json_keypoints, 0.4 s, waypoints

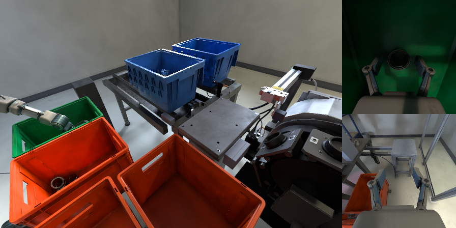R 167 -779 1004, 11 -92 -38, -99 -12 0, 67. L 579 307 492, 20 0 -98, 4 -100 0, 80. Base. Camera 669 -571 1212, 46 62 -63, 77 -63 -6
{"right": {"points": [154.5, -668.6, 1048.7, 210.7, -774.0, 1003.5, 123.8, -784.0, 1003.5]}, "left": {"points": [554.2, 306.1, 609.6, 580.5, 256.9, 492.3, 576.9, 356.4, 492.0]}, "base": [0.0, 0.0, 0.000]}

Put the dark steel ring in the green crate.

{"right": {"points": [154.3, -668.5, 1048.8, 210.5, -773.9, 1003.7, 123.6, -784.0, 1003.6]}, "left": {"points": [536.9, 305.0, 749.3, 563.5, 256.0, 632.0, 559.9, 355.4, 631.9]}, "base": [0.1, 0.2, 0.000]}
